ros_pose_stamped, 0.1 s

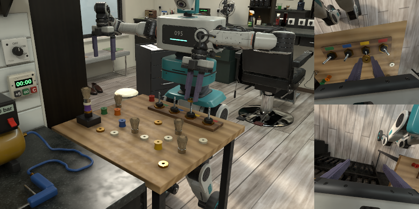R 256 -422 180, 0 0 -100, 0 100 0, 128. L 361 212 106, 23 -1 -97, 7 100 0, 33. Base. Camera 1379 803 542, -74 -56 -37, -61 80 0
right_pose: {position: {x: 0.2559, y: -0.4217, z: 0.1802}, orientation: {x: 0.000, y: 1.000, z: 0.000, w: 0.000}}
right_gripper: {position: 0.1280}
left_pose: {position: {x: 0.3609, y: 0.2124, z: 0.1064}, orientation: {x: 0.035, y: 0.992, z: -0.003, w: 0.118}}
left_gripper: {position: 0.0332}
base: {forward: 0.0000, left: 0.0000, turn_left: 0.000}

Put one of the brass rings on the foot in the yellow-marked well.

left_pose: {position: {x: 0.3604, y: 0.2111, z: 0.1048}, orientation: {x: 0.035, y: 0.992, z: -0.003, w: 0.118}}
left_gripper: {position: 0.0233}
